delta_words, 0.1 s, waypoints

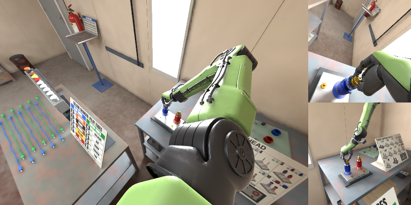R 87 653 538, 7 100 6, -50 -1 86, 3, tips 8 39 122, 27 59 125, 5 55 123, -10 42 57. Base. Head -52 50. Camera 1639, 0 76 65, 100 0 0

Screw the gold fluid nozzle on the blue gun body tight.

R left 2 tipnear 1 cw 5 tipleft 2 close 1t507499502i497498500m502503502r500501498 B500500500 E501501
